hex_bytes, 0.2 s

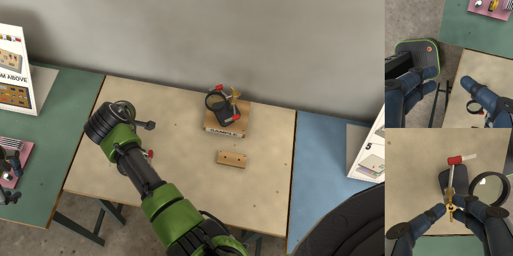R -165 859 383, -2 100 -1, -12 -2 -99, 7, tips 0 -12 145, 12 12 147, -12 11 147. L -380 720 212, 0 100 -2, 7 1 100, 32, tips 0 25 146, 12 -24 147, -12 -24 147. Base. Camera 995, 2 90 44, 100 -2 0

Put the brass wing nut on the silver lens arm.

8118018148007FC957FFF8008008008007F67F08007F27ED800800800800800800BF4800800800800800800800800800800800800
